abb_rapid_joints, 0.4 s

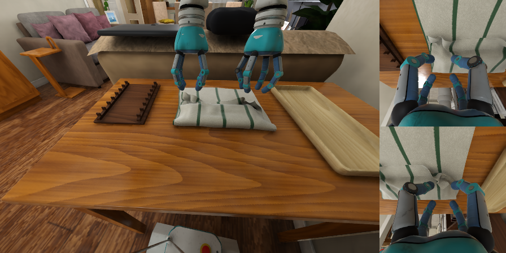R joints 88 23 -91 56 -71 86 -4, 507 -102 813, -28 -4 -96, -60 -78 21, 46, tips 0 -30 123, 30 0 124, 0 30 123, -30 0 123. L joints 91 24 -96 62 -64 78 11, 488 70 814, -28 -3 -96, 75 -63 -20, 46, tips 0 30 123, 30 0 123, 0 -30 123, -30 0 123. Torso joints 388. Base. Head 10 45. Camera 158 14 981, 70 12 -71, 17 -98 0
T_ROB_R: MoveAbsJ [87.9,23.2,-90.8,56.1,-71.0,85.9,-4.2], vmax, fine, tool0;
T_ROB_R: g_MoveTo 46.4;
T_ROB_R: Set_thumb [0.0,-30.1,123.0];
T_ROB_R: Set_index [30.0,0.0,123.6];
T_ROB_R: Set_middle [0.0,29.7,123.0];
T_ROB_R: Set_ring [-29.6,0.0,123.4];
T_ROB_L: MoveAbsJ [91.1,23.6,-96.1,62.1,-63.7,78.2,11.2], vmax, fine, tool0;
T_ROB_L: g_MoveTo 46.4;
T_ROB_L: Set_thumb [0.0,29.9,123.2];
T_ROB_L: Set_index [29.8,0.0,123.2];
T_ROB_L: Set_middle [0.0,-29.8,123.1];
T_ROB_L: Set_ring [-29.6,0.0,123.2];
Set_torso [387.7];
Set_base [0.0,0.0,0.0];
Set_head [10.0,44.9];

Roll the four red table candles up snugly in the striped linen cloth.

T_ROB_R: MoveAbsJ [88.9,25.4,-90.7,60.6,-72.2,83.7,-1.8], vmax, fine, tool0;
T_ROB_R: g_MoveTo 46.8;
T_ROB_R: Set_thumb [0.0,-30.9,122.7];
T_ROB_R: Set_index [29.8,0.0,123.7];
T_ROB_R: Set_middle [0.0,30.1,123.0];
T_ROB_R: Set_ring [-29.8,0.0,123.8];
T_ROB_L: MoveAbsJ [92.5,24.6,-96.4,64.8,-65.0,76.7,13.4], vmax, fine, tool0;
T_ROB_L: g_MoveTo 46.9;
T_ROB_L: Set_thumb [0.0,30.4,123.2];
T_ROB_L: Set_index [30.2,0.0,123.0];
T_ROB_L: Set_middle [0.0,-29.7,123.5];
T_ROB_L: Set_ring [-30.3,0.0,123.8];
Set_base [-0.2,0.0,0.0];
